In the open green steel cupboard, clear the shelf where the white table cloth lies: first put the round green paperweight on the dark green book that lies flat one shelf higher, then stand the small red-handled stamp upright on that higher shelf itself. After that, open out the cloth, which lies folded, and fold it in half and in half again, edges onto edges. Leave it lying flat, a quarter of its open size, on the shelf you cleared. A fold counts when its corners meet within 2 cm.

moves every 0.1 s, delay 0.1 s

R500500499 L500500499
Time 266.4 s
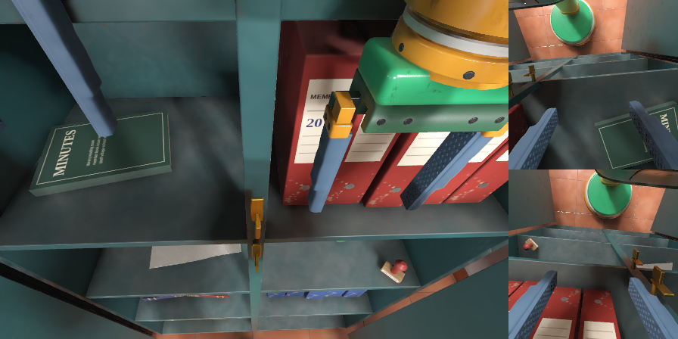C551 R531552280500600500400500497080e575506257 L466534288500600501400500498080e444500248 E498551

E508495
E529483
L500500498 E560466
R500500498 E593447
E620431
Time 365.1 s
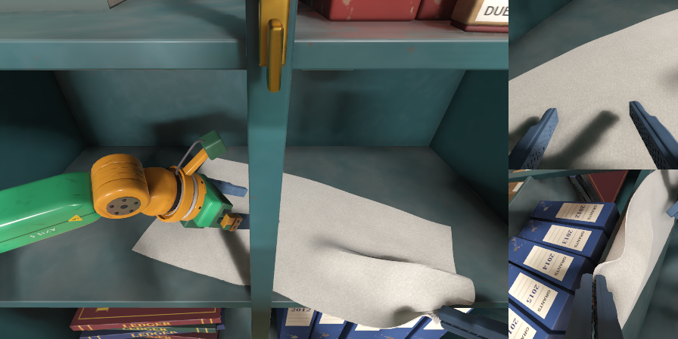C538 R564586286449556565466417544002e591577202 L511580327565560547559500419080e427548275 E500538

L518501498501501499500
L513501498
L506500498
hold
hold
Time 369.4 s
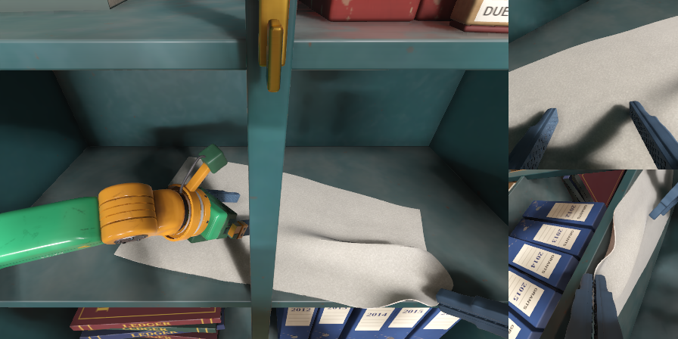C538 R563581289446556563464417543002e596573207 L506583329555558559574500432080e426551274 E500538

R494499511500497500500 L486501498500494500500
R494500510500497500500 L486501498500494500500
R495500510501497500500 L486501498500494501500
R495499510501496500500 L486500497500494501500
R496499510500497500500 L487501497500494501500
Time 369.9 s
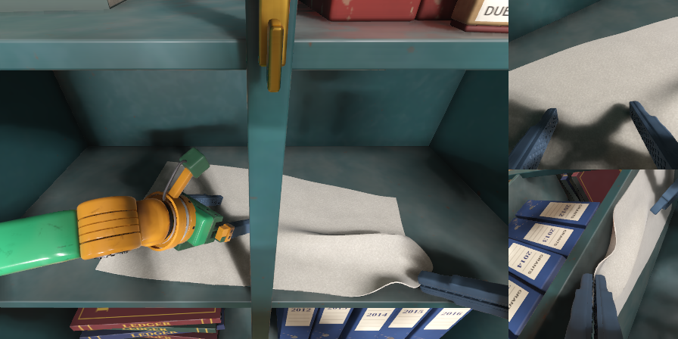C538 R560581295443556560461417541002e601569213 L499583328548558565581499441080e422552271 E500538

R496500509500498499500 L488501497500495501500
R495500508501498499500 L489501496500496501500
R496499507501497500500 L490501497500496501500
R497499506 L491501498500496500500
R497499505500499500500 L492501498500496500500
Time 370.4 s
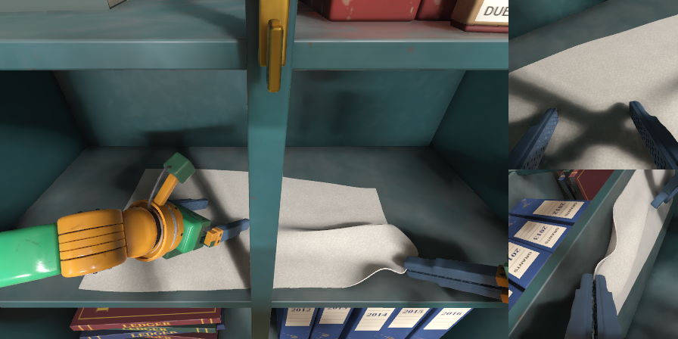C538 R558581300439556556459417538002e604566219 L494583327542558569586500448080e420552269 E500538

hold
R499500500
hold
hold
R498499499 L495501498500499501500
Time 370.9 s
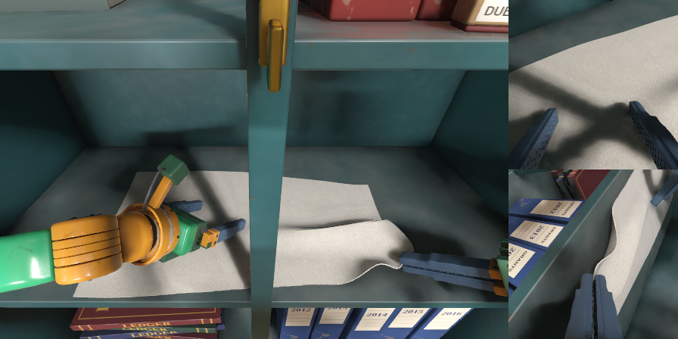C538 R557581302439556555459417538002e604564221 L492583326540558571587499451080e419552268 E500538

R496499498 L492502497500497501500e499497498
R495500498e500503501 L491502497500496501500e499495499
R495500498 L490502498500496501500e499499498
R495499498 L490502498500496501500
R495500498 L490502498499496501500
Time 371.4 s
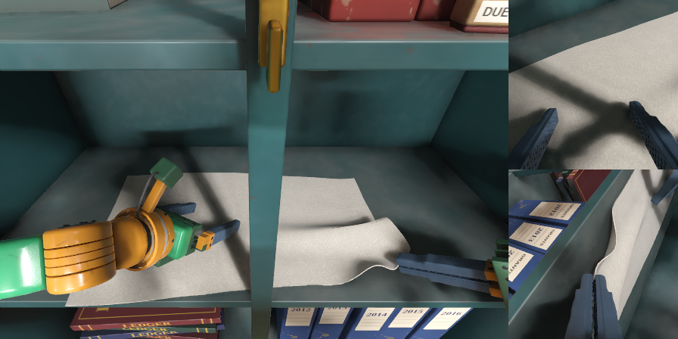C538 R556581301439556556459417538002e604565221 L489583325536558573590500456080e418551267 E500538

R495500498 L491502498499496501500
R496499498 L491502498500495501500
R496499498 L490501498500495501500
R496500498 L490501498500496502500
R497500499
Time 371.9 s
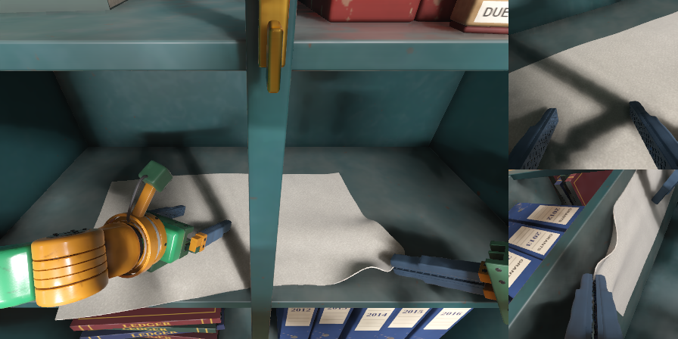C538 R553581300438556555459417538002e604565221 L485583324530558575593499463080e417551265 E500538

R499499499 L497502499500499501500
hold
hold
hold
hold
L494493499499502502500
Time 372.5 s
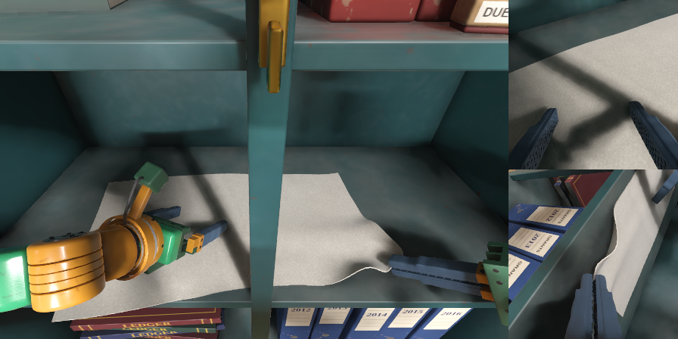C538 R553581300438556555459417538002e604565221 L483583324529558576594500465080e417551265 E500538

L489485498498506504500
L485481495499509506500
L481482493501511507500
L477484491503513509500
L475486490503514511500
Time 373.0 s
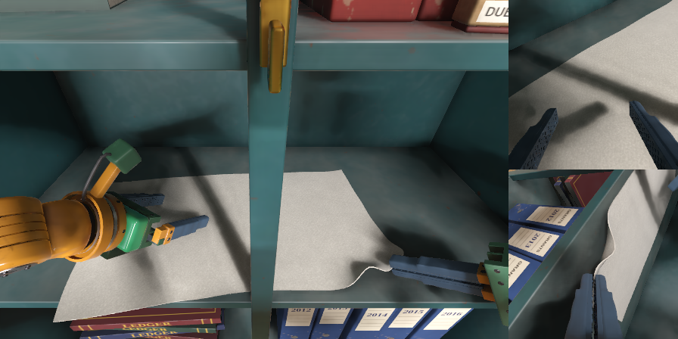C538 R553581300438556555459417538002e604565220 L476575322534561571587509451080e412549257 E500538

L475489489504514511500
L475492488504514511500
L475493487505514512500
L476494487505514512500
L478495486505514512500
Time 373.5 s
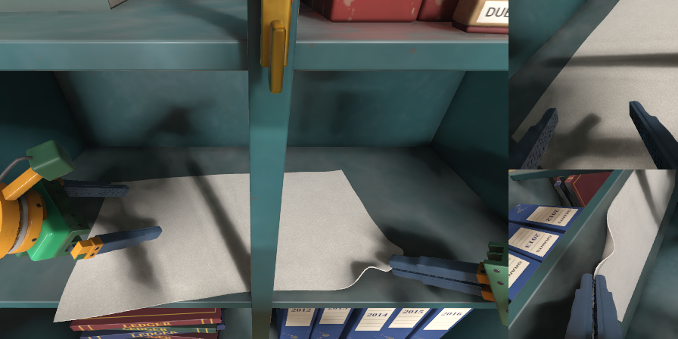C538 R553581300438556555459417538002e604565221 L462570316538563568567532433080e407551242 E500538

L479497486506513512500
L480497485506513512500
L481497483506513512500
L483498482506513512500
L484499482507513512500
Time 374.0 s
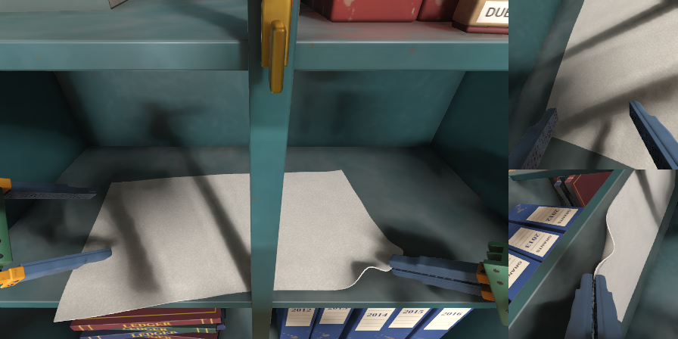C538 R553581300439556555459417538002e604565221 L451568308540564566539553425080e405554230 E500538

R500500499501500500500 L486499481507513512500e503510484
L487499480507513512500
L489500479507513512500
L490501478507513512500
L491502477507512512500
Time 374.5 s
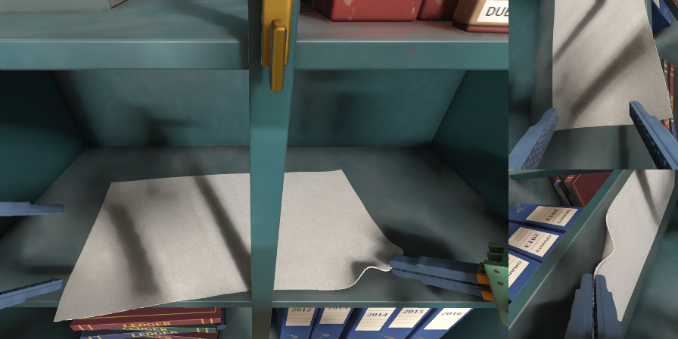C538 R553581300438556556459417537002e604565221 L444567297542563565507569428080e407559220 E500538

L491503476508512512500
L492505476508512512500
L493507476508511511500
L495512478508510509500e514521482
L496517480506509507500e515523485
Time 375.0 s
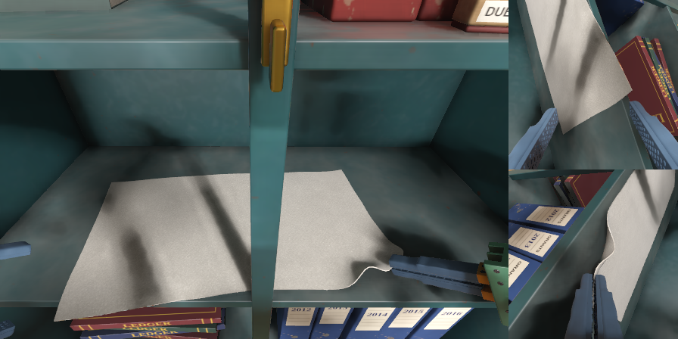C538 R553581300438556556459417537002e604565221 L439569284542561567477579443080e412567209 E500538

L498521485504506505500
L499523491502503503500
L500520496500502502500
L500515498
L500508499
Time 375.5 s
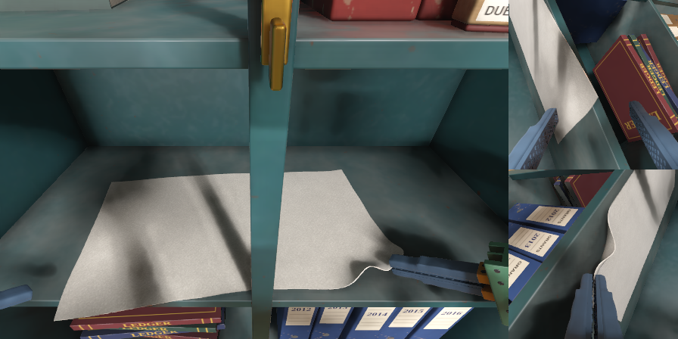C538 R553581300439556556459417537002e604565221 L438580279543559568468580450080e420577201 E500538

L499503499500500501500
hold
L500500500
L501501501499500500480
L505505505499501499500
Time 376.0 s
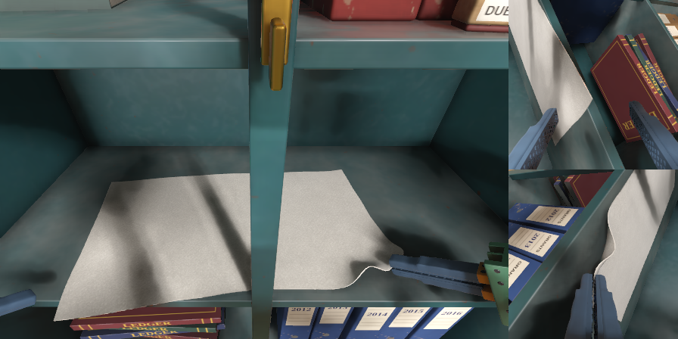C538 R553581300439556556459417537002e604565221 L438581279543560568467580450080e422578200 E500538

L510508511499502499500
L512507514500503500500
L513506514500503500500
L510503512500502500500
L507501509
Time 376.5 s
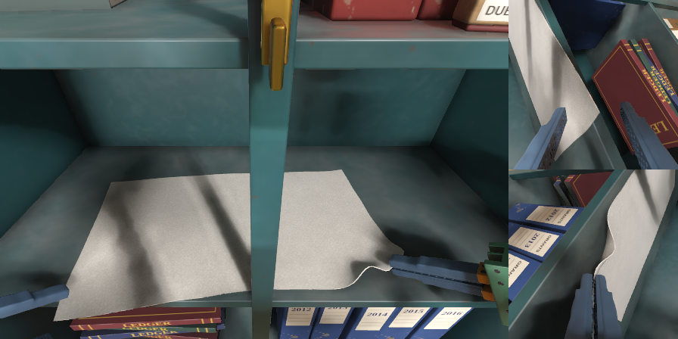C538 R553581300439556556459417537002e604565221 L444585285546561565465580450060e418577203 E500538

L504500505
hold
hold
L500500499500501500460
L500500500500501500460
L500500500500500500460
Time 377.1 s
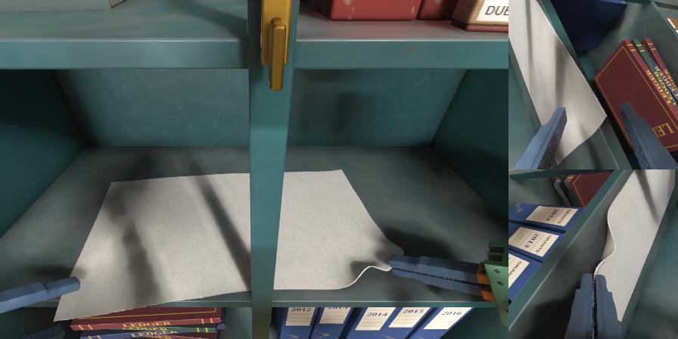C538 R553581300439556556459417537002e604565221 L445585287547560564465580451059e416575205 E500538

L500500500500500500476
hold
hold
L500500499
hold
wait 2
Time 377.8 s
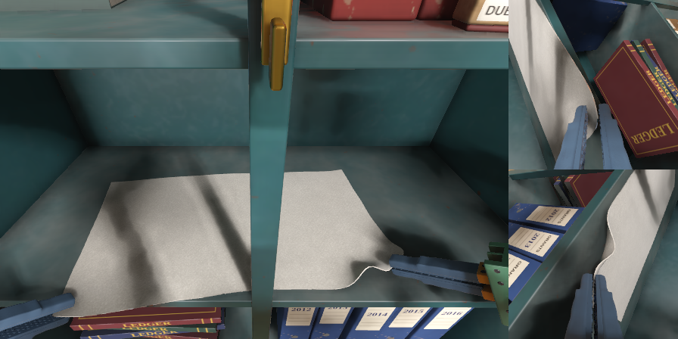C538 R553581300439556556459417537002e604565221 L445585287547561564465580451013e416575205 E500538

hold
hold
L501500500
hold
L500500500
hold
hold
L500500500500500500488
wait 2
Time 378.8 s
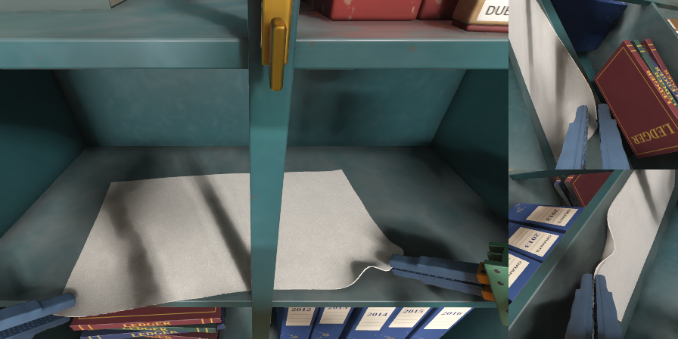C538 R553581300439556556459417537002e604565221 L445584288547560565465580452006e416575206 E500538

hold
hold
L499508500497500501500
hold
hold
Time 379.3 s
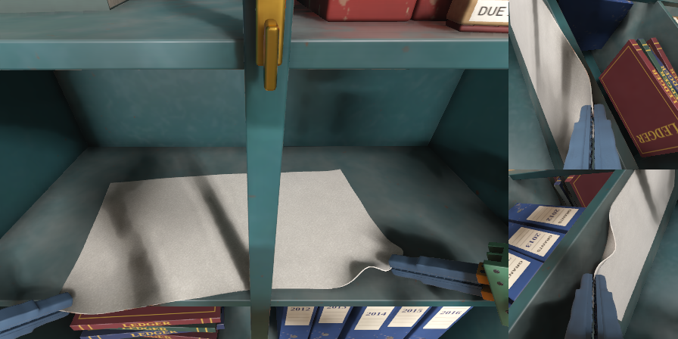C538 R553581300438556556459417537002e604565221 L445583288548558566466582454002e416576206 E500538

hold
R498494504 L497501502495500502500
R497487507500501500500 L496493505495499502500
R496481509501503501500 L495483509498498501500e488489517
R497477511502505502500 L496474511501497499500
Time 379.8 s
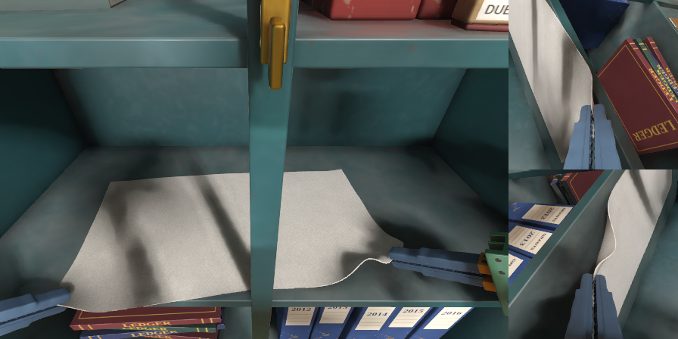C538 R553577302439556556459417538002e605564223 L445580289546561564465579450002e414573208 E500538

R497473513503506503500 L496469515504495497500
R497471516505507504500 L495468518506493496500
R497470519506509505500 L495468522508491496500
R497470521507511505500 L495470524510489496500
R498473523508513505500 L495473525511487495500
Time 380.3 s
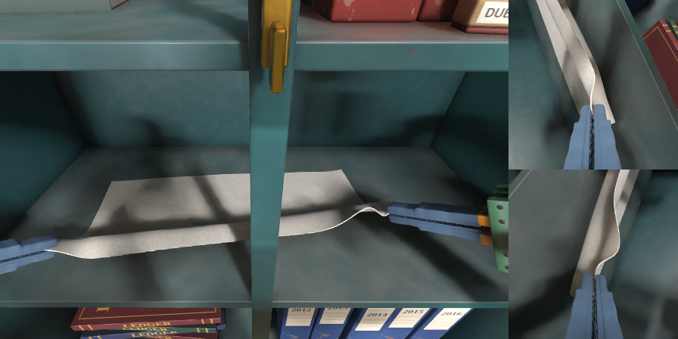C538 R550562310444549567469413538002e606558229 L443564299541553574475585453002e409566217 E500538

R498476525509515505500 L494476526510485495500
R499480525509516504500 L494480526510484497500
R499483525508516504500 L494484526509484498500
R499487525507516503500 L494488525507483499500
R500492525506517502500 L494492525506482500500
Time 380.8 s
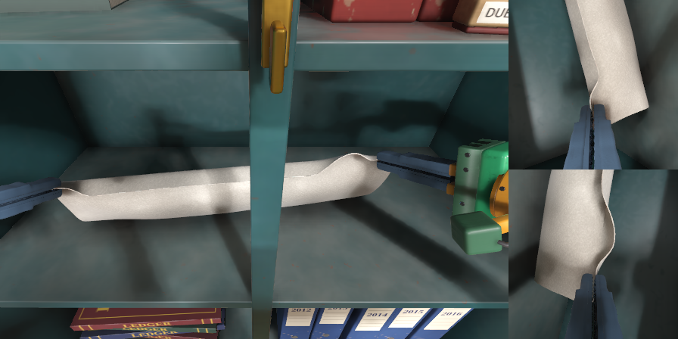C538 R548551324461535585486406532002e606550238 L441553313523538589492592463002e406561222 E500538

R501496523504518501500 L495496523504482500500
R501500522501518500500e485477530 L495500521501482500500
R501505520498518499500 L494505519498482501500
R502510518495517499500 L494509517495482501500
R502514515493516500500 L494512515493483500500
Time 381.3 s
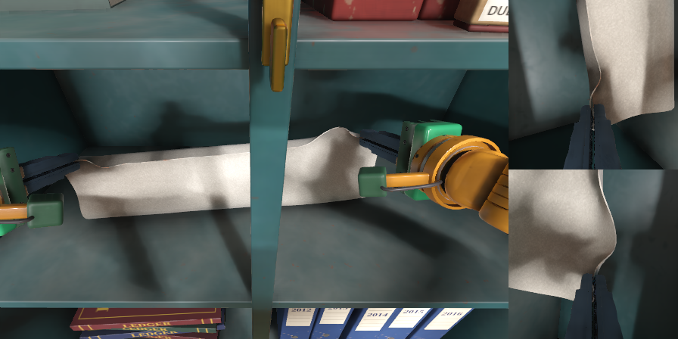C538 R547552336488535593496406534002e599539254 L440554326495538592503593462002e406551238 E500538

R503517513491515500500 L494515513491484499500e513480532
R503518512489515500500 L494517511490485499500e514483529
R504519511488514500500 L494518510489485499500
R504521511487513500500 L494519510488486498500
R504521511487513501500 L494519510488487497500
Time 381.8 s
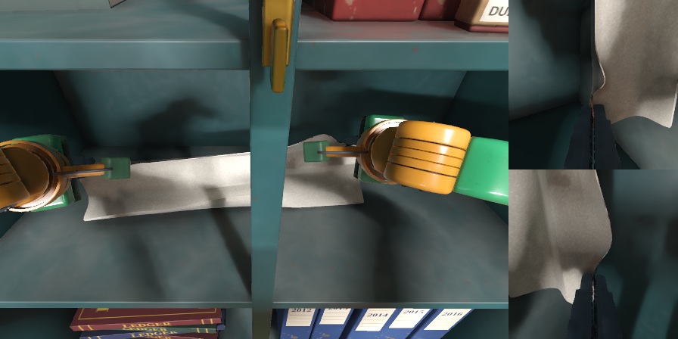C538 R546560344508550586506413550002e586533267 L439562333477553582516585450002e413542255 E500538

R504520509488512501500 L494518509489488497500
R504519508489510502500 L495517508490489497500
R505517506490509502500 L496515506491490497500
R505514505491507501500 L496512505493492497500
R504511504493506500500 L495510504494493498500
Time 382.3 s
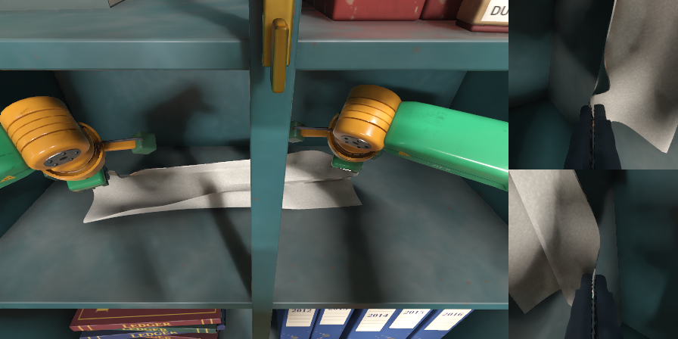C538 R545569349520568570521427565003e574533275 L439571339469571564533571438002e421539266 E500538

R504509503495505500500 L495507503495495499500
R505505501 L496504501
L497502499500498501500
hold
hold
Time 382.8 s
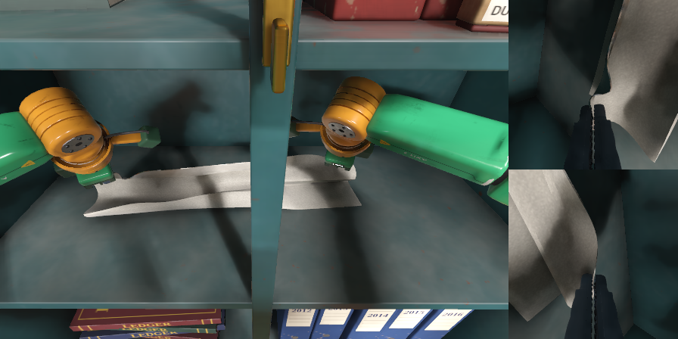C538 R545573351522573564526432569003e569534278 L439574341468576557540565436002e424539269 E500538

L496500498
L496499498
R506497497502499497500 L497495497502500503500
R506492495504497496500 L498490495504502505500
R507488493506496496500 L498485493507504507500
R507485492508494495500 L498482492509506507500
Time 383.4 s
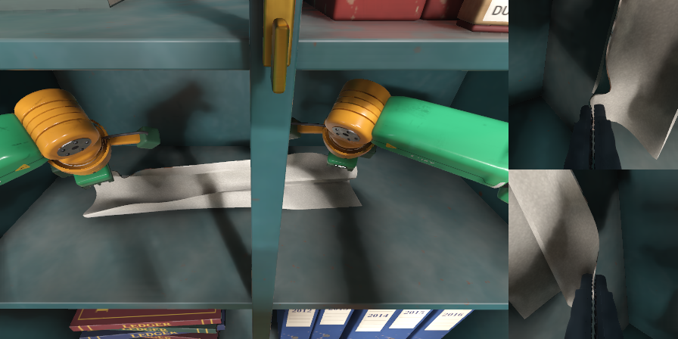C538 R545571350521571567523430567003e571533277 L439572340468573561536569437002e423539267 E500538

R507483491510492495500 L497481491509508507500
R506483491511491495500 L497482490510508507500
R507484489510491496500 L498483489510509506500
R507485488510490496500 L498485488509510504500
R507486487510490497500 L497486486509510503500
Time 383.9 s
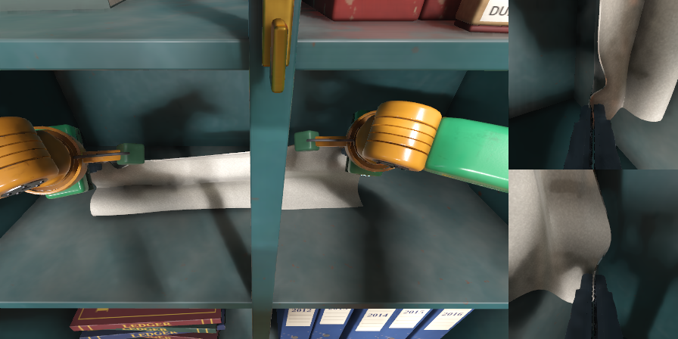C538 R546562346511556582509417555002e583532270 L440562336473556579518583447002e416540259 E500538

R507487486509490498500 L497487484509511503500
R507488483508488498500 L498488483508512503500
R508490481507488499500 L498490481506512502500
R508494479504487499500 L499493478505513501500
R508498476502486499500 L499496475503514500500
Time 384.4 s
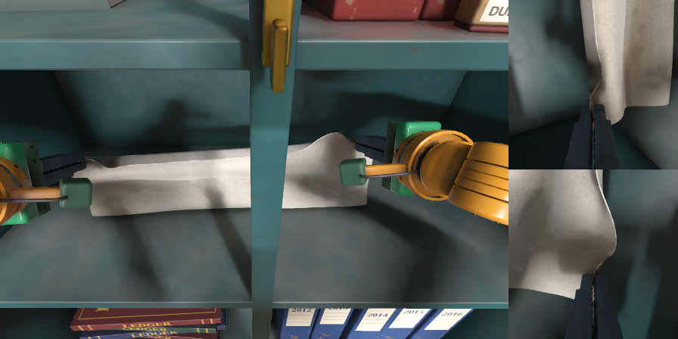C538 R547555337491541591496409541002e597538257 L440555327492541591503591459002e407548243 E500538

R507502474500486499500 L499500473500515500500
R507505474497486498500 L500504473497515501500
R506510476495487497500 L500508476495513501500
R505513479493489497500 L500511479493511501500e502513487
R504514483493491496500 L500512483493509502500
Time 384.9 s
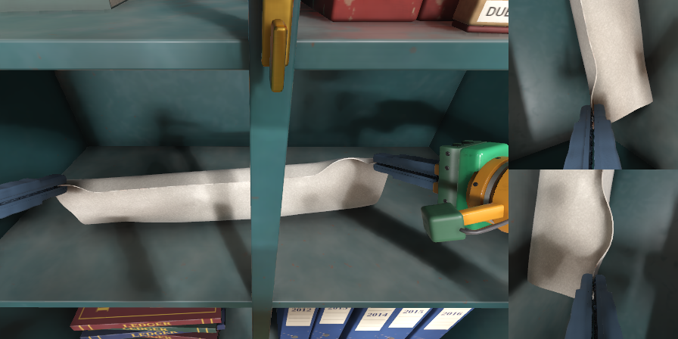C538 R549556324467542585484409538002e605548241 L440555314517542589492591459002e406558225 E500538

R503514487493492496500 L500513487493508502500
R502513491494494497500 L499512490494506502500
R502510493496497498500 L499509493496503502500
R502506496497498498500 L499505496497501502500
hold
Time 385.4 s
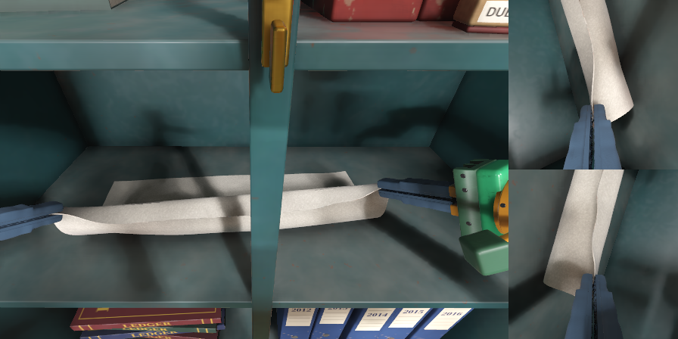C538 R550562318458551575475414545002e606551237 L441562308527552581483586451002e407562222 E500538

R501501499 L499500499500500500500
hold
hold
hold
hold
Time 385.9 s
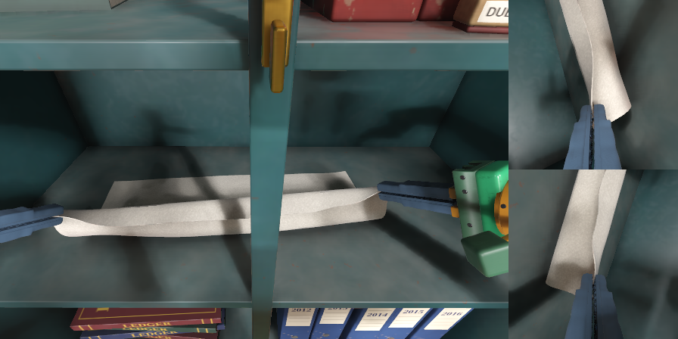C538 R550562318458553574473415546002e606551237 L440562307527553580483585450002e407561222 E500538

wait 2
R500497504501505500500 L500497506500497501500
R499494510501509500500 L501495513501493501500
R498494516501512500500 L500495519501489500500
R498494520502514500500e491479521 L500495522501487500500
R498496521501516500500e489477523 L500497523501485500500
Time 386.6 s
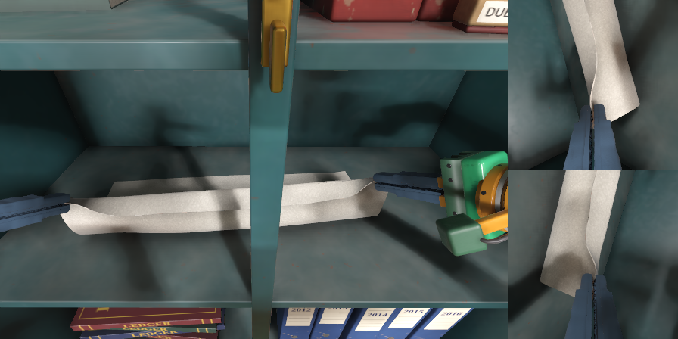C538 R549561322466553578479415548002e605547242 L441561313520553583487585449002e406557228 E500538

R498498521500517500500 L499499523500484501500
R498502521500517500500 L498501522499484501500
R498505521499516500500 L498504521498483500500
R498507519497516500500 L498506519497483500500
R499508517495516500500 L498508517496484500500
